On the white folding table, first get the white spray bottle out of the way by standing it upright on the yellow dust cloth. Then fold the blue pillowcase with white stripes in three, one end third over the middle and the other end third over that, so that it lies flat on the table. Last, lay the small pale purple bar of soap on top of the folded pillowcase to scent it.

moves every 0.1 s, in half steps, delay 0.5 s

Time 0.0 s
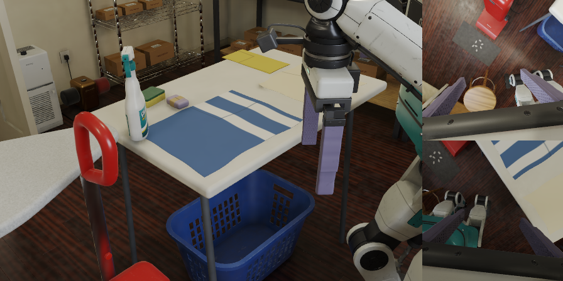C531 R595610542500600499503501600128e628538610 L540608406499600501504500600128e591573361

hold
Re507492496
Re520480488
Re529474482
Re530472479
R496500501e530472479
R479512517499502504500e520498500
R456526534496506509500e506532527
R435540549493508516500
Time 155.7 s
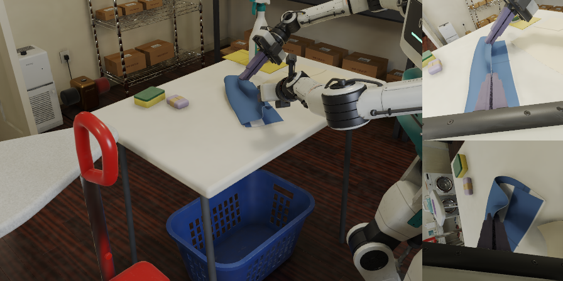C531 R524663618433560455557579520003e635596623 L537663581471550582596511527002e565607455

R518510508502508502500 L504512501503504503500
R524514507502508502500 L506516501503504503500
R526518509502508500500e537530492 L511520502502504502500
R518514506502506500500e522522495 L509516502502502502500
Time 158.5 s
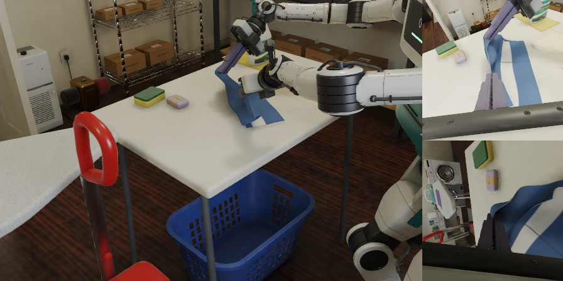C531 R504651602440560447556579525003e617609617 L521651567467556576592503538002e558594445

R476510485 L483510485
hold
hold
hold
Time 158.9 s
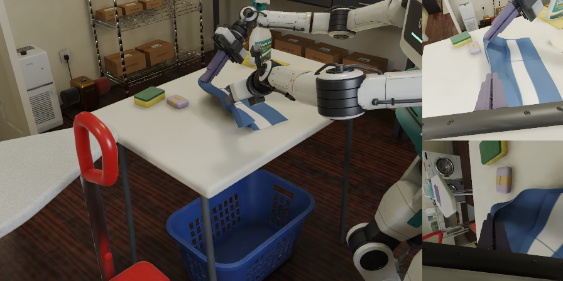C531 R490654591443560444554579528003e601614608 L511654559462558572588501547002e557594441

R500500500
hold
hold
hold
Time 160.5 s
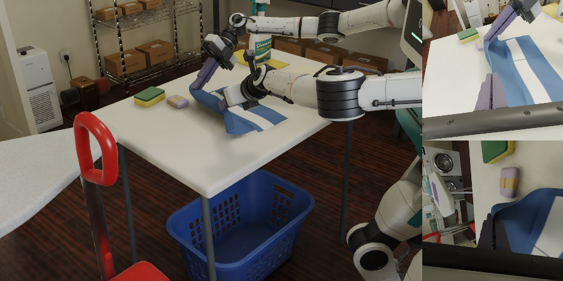C531 R484658589444560442554579530003e593614603 L507655557460558571587501549002e558594442

R544500534500498498500 L545500531503510505500
R544500534498498498500 L545500531501510506500
R544498534 L547504531500510508500
R539498531500498500500 L545506527500508508500
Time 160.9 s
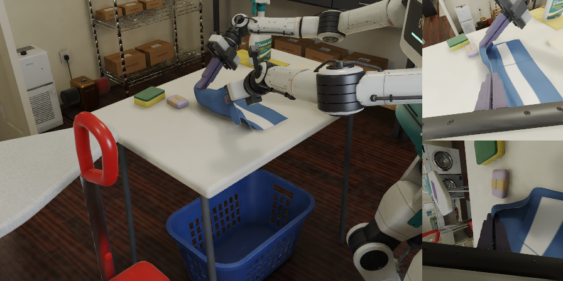C531 R490660595446559440554579529003e595613605 L513653564466556575591501541002e558593446

R523498520 L530504516501506506500
R508500507
hold
hold
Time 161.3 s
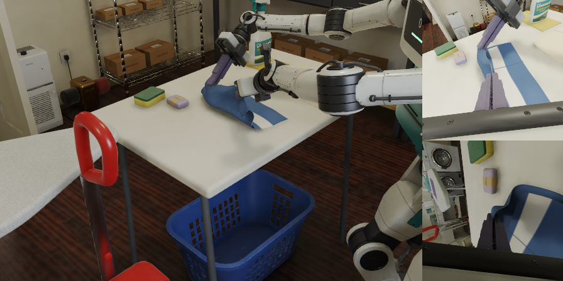C531 R498660601447558438553579529003e600613608 L521654570469555578594504535002e559595448

hold
R512502510502502498500 L513504505500502502500
R526504519502504498500 L525510513503504503500
R534504524502504498500 L530516518505504503500
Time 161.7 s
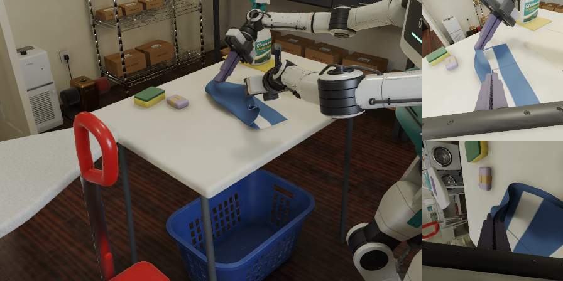C531 R503659605448558438553579530003e604613610 L527655574470553579595508531002e561598450

R534506524503506497500 L528518517505506505500
R531510522503506497500 L528520515505506505500
R531514520503506497500 L528522515507506505500
R529516520502506500500 L524524515507506503500
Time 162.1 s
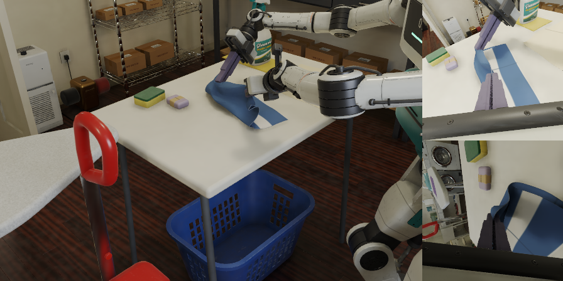C531 R504660606448559438554579530003e605613611 L528655575470553579595509530002e561598450

R526516519 L521524512507506503500
R517510511 L514516507
hold
hold
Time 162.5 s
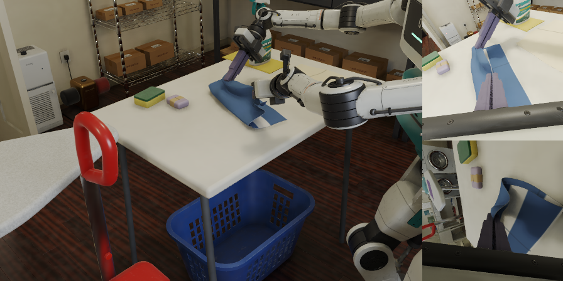C531 R513661611447561441557577529003e615611615 L535659579471549582596511527002e564607452

hold
hold
hold
hold
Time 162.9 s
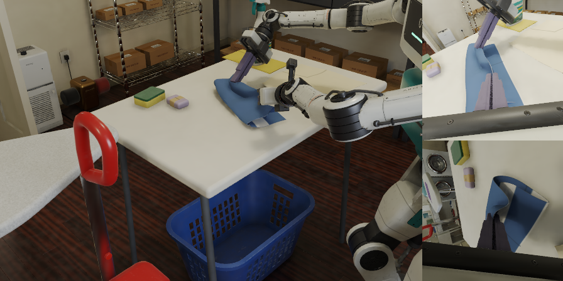C531 R517664614446561442557577528003e619611617 L538664581473546585596512524002e566612452

hold
hold
R505504505 L504506499
R512508508 L506512501500502502500
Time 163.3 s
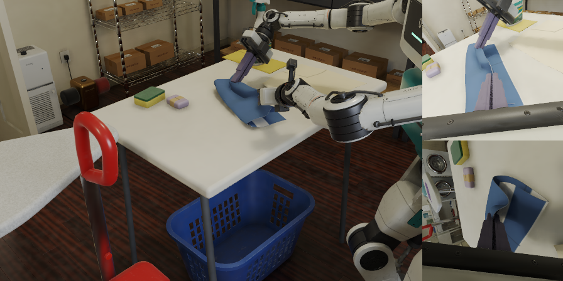C531 R517664614446562443557577529003e619611617 L538664581473545585596512524002e566612452

R514508509 L507514503501504504500
R514508509 L508516500501504504500
R514508509 L508516498501504504500
R512506508 L504514499
R508504507 L502508500500502502500
hold
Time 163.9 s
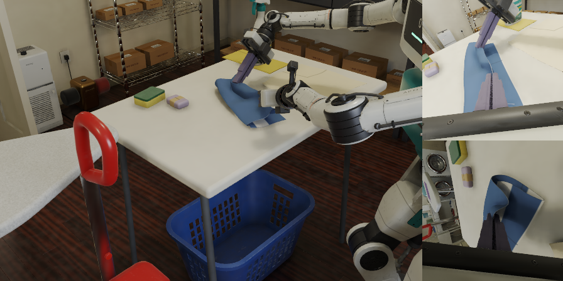C531 R519665615446561442557577528003e620611617 L539665581474545585596512523002e567613453

hold
hold
hold
R496500499
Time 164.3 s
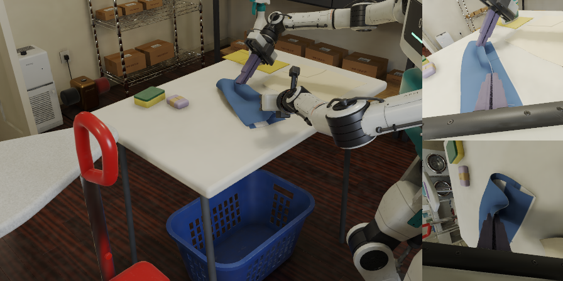C531 R522667616446561442557577528003e622611617 L540668582474544586597515521002e568616453

R491500498
R489500496
R491500498500500500511
hold
R496500501
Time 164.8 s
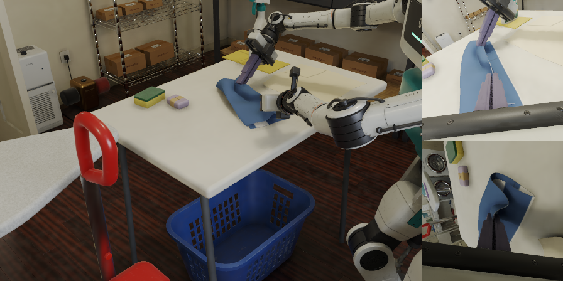C531 R522667616446561442557577529003e622611617 L540668582475544586597515521002e568616453

hold
hold
hold
hold
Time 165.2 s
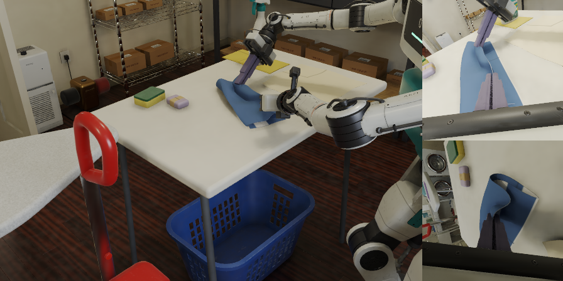C531 R520667615446561442557577528003e621612617 L540668582475544586597515521002e568616453

hold
R502500500500502500500
R509498504500504500500
R516496509502506502500
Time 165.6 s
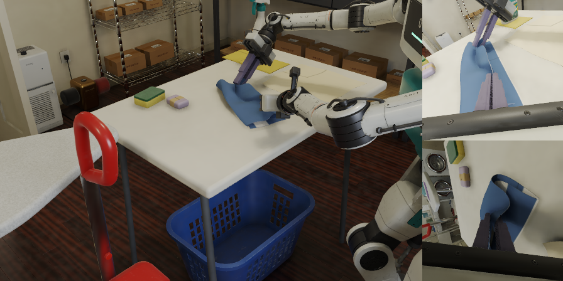C531 R520667615446561442557577528014e620612617 L540669582475544586597515521002e568616453

R523498513504510501500
R530496516505512503500
R535494519505512503500
R535492521504510501500
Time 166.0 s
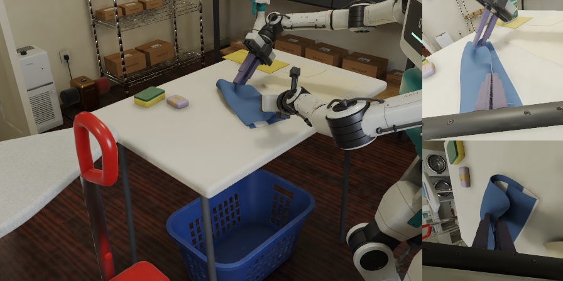C531 R520667615445561443557577528014e622611617 L540669581475544586597515521002e568616453

R532488518504508501500e539454512
R529488512504508499500e538470506
R528488508505508497500
R531480512507508494500
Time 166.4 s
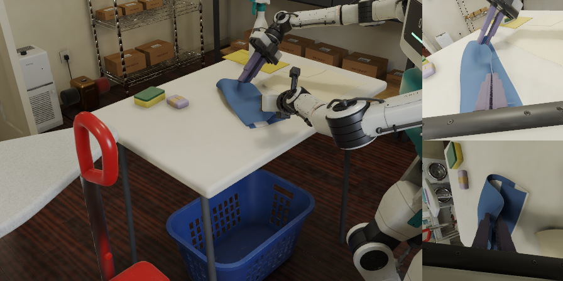C531 R526666619440562449558577526014e633604621 L540668581475544586597515521002e568616453

R530474516509508492500
R519480512507506494500
hold
hold
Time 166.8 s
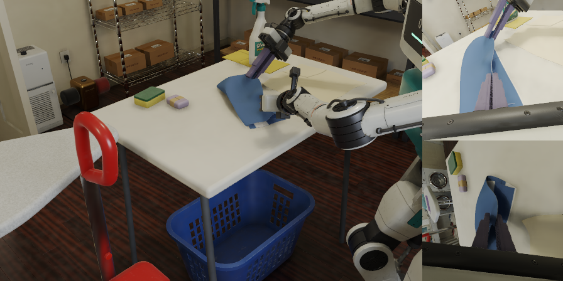C531 R532663622437564456560576525014e642597623 L540668581475544586597515521002e568616453

R500500502
hold
hold
hold
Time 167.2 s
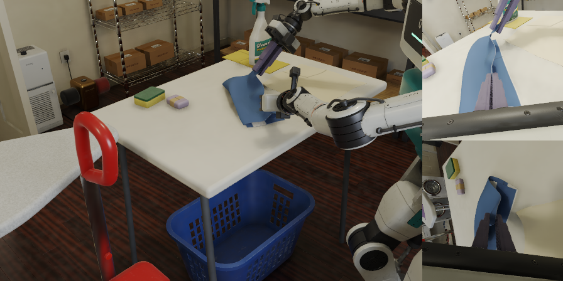C531 R537659625437568463564572525014e648597622 L540668581475544586597515521002e568616453

hold
hold
L500500500500500500514
hold
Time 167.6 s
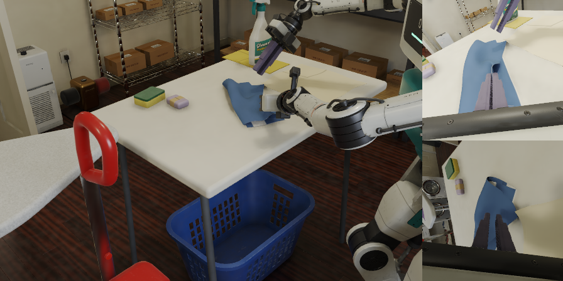C531 R537659625438569463564572525014e648597622 L540668581475544586597515521002e568616453

hold
hold
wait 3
L502492500
L503482495498500498500
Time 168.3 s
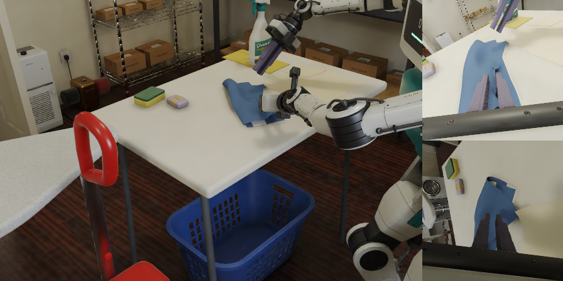C531 R537659625438569463564572525014e648597622 L540668581475544586597515521016e568616453

L506474489493498497500
L509466484491496494504
L513458475488492492500
L513454463486490491514
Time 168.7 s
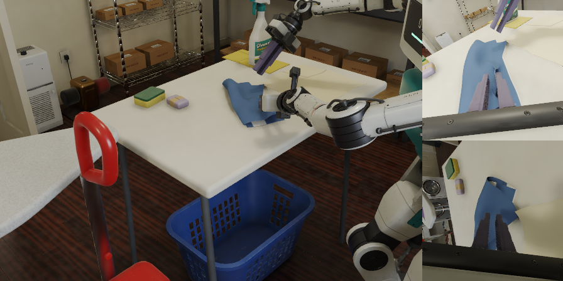C531 R537659625438569463564572525014e648597622 L540668581475544586597515521016e568616453

L517456454485490489500
L518464449485490487500
L516474452485492489500
L514482458488494490500e490474480
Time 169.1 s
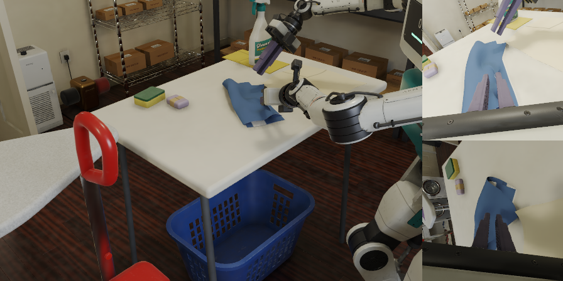C531 R537659625438569463564572525014e648597622 L542662579474549583597513522016e563608449

L509490476492496493500
hold
R500500500
hold
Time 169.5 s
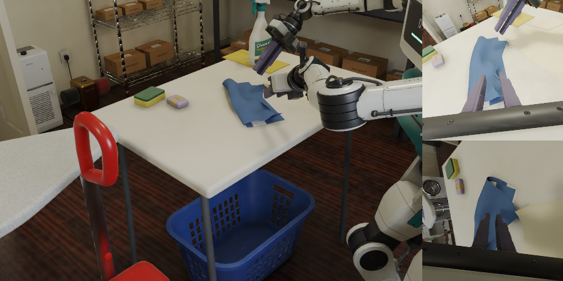C531 R537659625438569463564572525014e648597622 L545653568472560575595508529030e559598444

hold
L500500500
hold
L498500502
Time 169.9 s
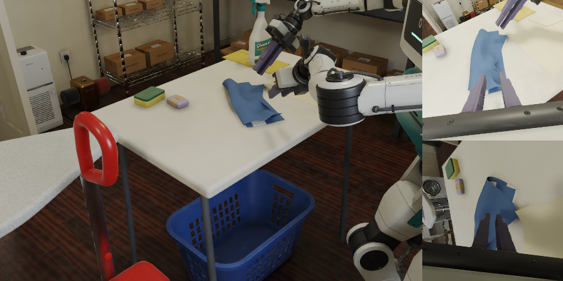C531 R537659625438569463564572525014e648597622 L547651564473564572595506531030e558597442

hold
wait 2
R493500506506502491505
R486500513514506479508e469472509
R481498518521506473500
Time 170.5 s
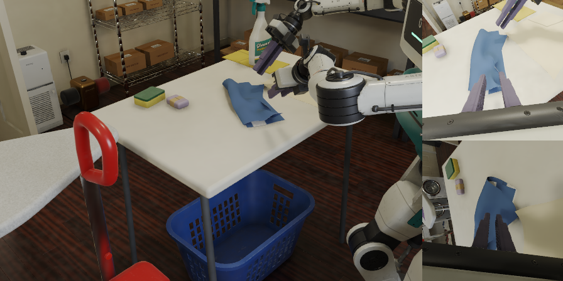C531 R537659625438569463564572525014e648597622 L547651564473564572595506531030e558597442

R480498523522506471503
R480502523522506471500
R480506521520506471504
R478508521520506471500
R478510521522506471504
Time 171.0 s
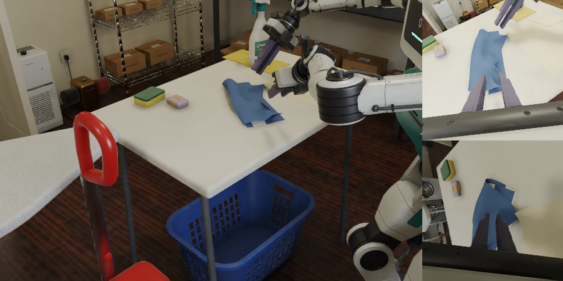C531 R536659626442575467570566528022e644594623 L547651564473564572595506531030e558597442

R476512519522508471500
R475516518522508471500
R477518515519506474500
R480518512516504478500
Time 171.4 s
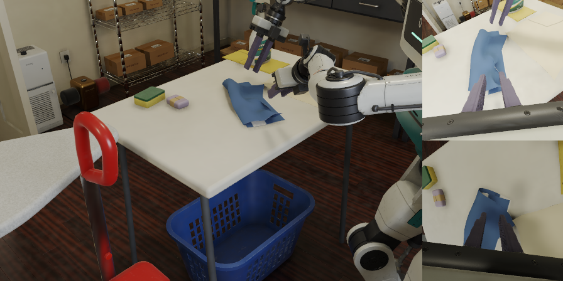C531 R531660632462591485585541534029e625576623 L547651564473564572595506531030e558597442

R487510507510502488500e449496470
R494502501505500497504e481492486
L502498500
R502500500500500500500
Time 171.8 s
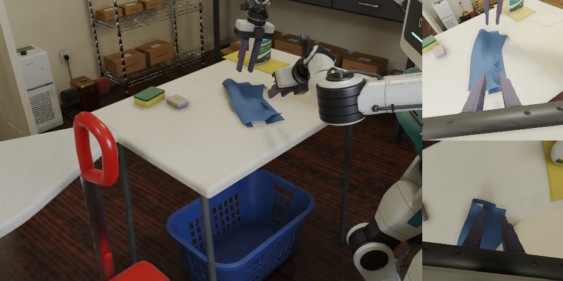C531 R526663636483598502593516534033e602567615 L547651564473564572595506531030e558597442

R502500500500500500497
R500500500
hold
hold
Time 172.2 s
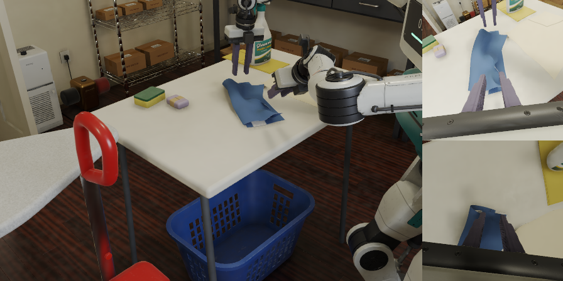C531 R524665637490599508594506533033e596566611 L547651564473564572595506531030e558597442

R504514499498500500503
R508528500498502502500
R506532501e491504498
R500528500e484502491
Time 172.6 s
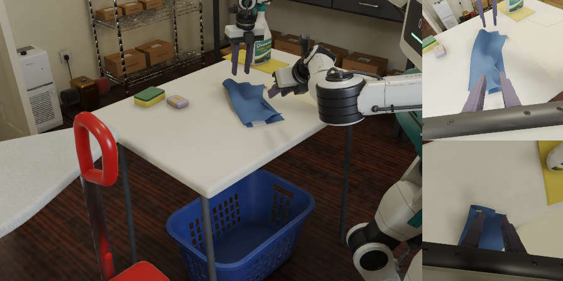C531 R524665637490599508594506533037e596566611 L547651564473564572595506531030e558597442

R498522498500500500496e484504491
R500520500e485500489
R500514500e485496489 L500500500
R500508500e490496492
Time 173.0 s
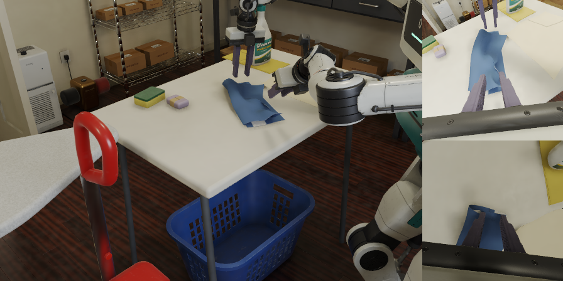C531 R525668637490599508594508532039e595567611 L547651564473564572595506531030e558597442

R500506500e495498495
Re495500497
R500502500
hold
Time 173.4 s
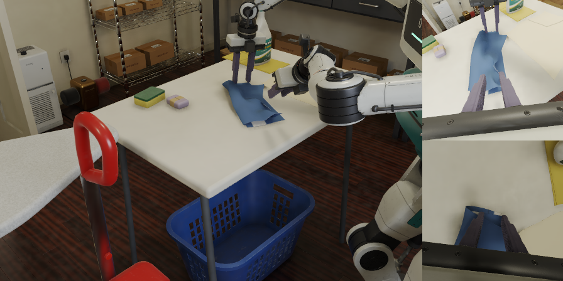C531 R525673637490599507594508532036e592567609 L547651564473564572595506531030e558597442

hold
R500494500502500498500 L468514493502502500510
R502488500502498498503 L440528486503504497500
R502484500502494498503 L440538494507504496500
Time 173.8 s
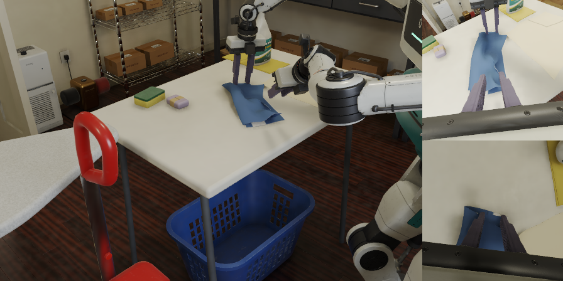C531 R525674637489599507594508532036e591567608 L547651564473564572595506531030e558597442

R504486499500490500495 L458542513510504498500
R506490499498484500500 L470546521510506500500
R508498498498478500490 L474548520510504500500
R506504499500478502500 L479542515508502500500e508512521
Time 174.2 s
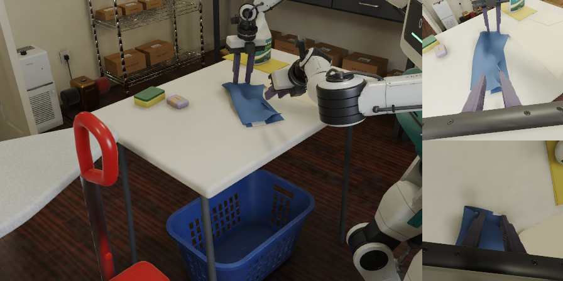C531 R525673637490599508594507533036e591566608 L540654563474564573595504530030e558597440

R503510497500480502500 L488536513e507502523
R503516497 L491526506502500502500e504502520
R502518500 L498522502e504504509
R500514500 L498518498
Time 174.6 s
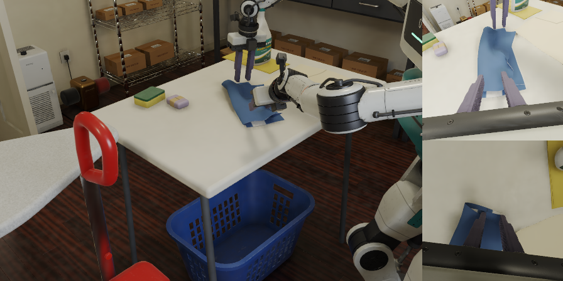C531 R526671636489599506590507543029e594565609 L532664566478558578596501526040e560602443

R500510500 L500514500
hold
R500506500
hold
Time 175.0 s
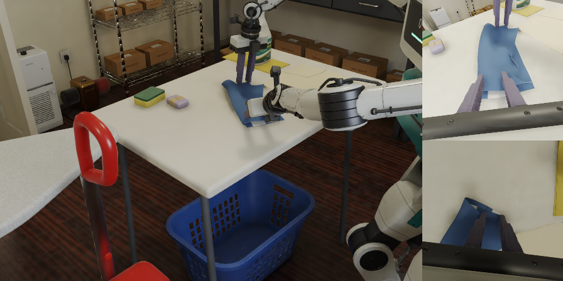C531 R527674636488599506586507551029e595567610 L531670568478556580597501526040e561603447

hold
L500506500
hold
hold
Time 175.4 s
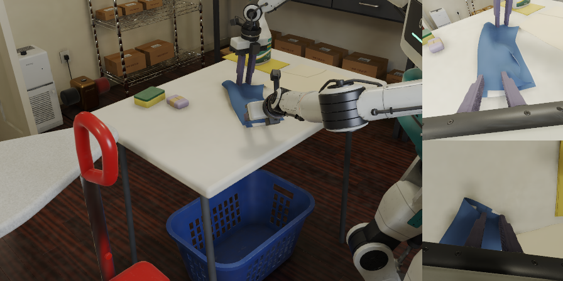C531 R527675636488599506586508551029e594567610 L531671568478556580597502526040e561604447

hold
R498502500
hold
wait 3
R500502500500500500507
